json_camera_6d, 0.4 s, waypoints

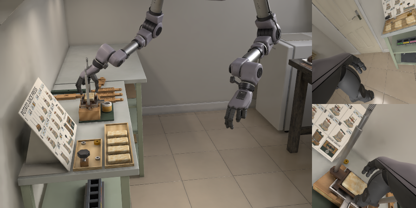R -350 -69 1857, 1 92 39, -98 8 -16, 63, tips 15 8 125, 24 85 125, 5 86 125, -11 41 65, -27 38 59. L 321 75 1468, 1 93 37, 61 -30 73, 60, tips 15 -9 125, 24 -84 125, 5 -84 125, -11 -40 66, -27 -37 60. Base. Camera 757, -2 -93 -37
{"right": {"position": [-0.350, -0.069, 1.857], "rotation": [0.178, 0.384, -0.906, -0.984, 0.083, -0.158], "gripper": 0.063, "thumb": [0.015, 0.008, 0.125], "index": [0.024, 0.085, 0.125], "middle": [0.005, 0.086, 0.125], "ring": [-0.011, 0.041, 0.065], "little": [-0.027, 0.038, 0.059]}, "left": {"position": [0.321, 0.075, 1.468], "rotation": [-0.790, -0.220, 0.573, 0.613, -0.303, 0.729], "gripper": 0.060, "thumb": [0.015, -0.009, 0.125], "index": [0.024, -0.084, 0.125], "middle": [0.005, -0.084, 0.125], "ring": [-0.011, -0.040, 0.066], "little": [-0.027, -0.037, 0.060]}, "base": [0.000, 0.000, 0.000]}

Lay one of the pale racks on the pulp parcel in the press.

{"right": {"position": [-0.303, -0.156, 1.847], "rotation": [0.619, 0.295, -0.728, -0.785, 0.248, -0.567], "gripper": 0.066, "thumb": [0.015, 0.006, 0.125], "index": [0.024, 0.088, 0.125], "middle": [0.005, 0.087, 0.125], "ring": [-0.012, 0.041, 0.065], "little": [-0.027, 0.038, 0.059]}, "left": {"position": [0.321, 0.075, 1.468], "rotation": [-0.790, -0.220, 0.573, 0.613, -0.303, 0.729], "gripper": 0.059, "thumb": [0.015, -0.009, 0.125], "index": [0.024, -0.084, 0.125], "middle": [0.005, -0.084, 0.124], "ring": [-0.011, -0.040, 0.067], "little": [-0.027, -0.038, 0.060]}, "base": [0.000, 0.000, 0.000]}
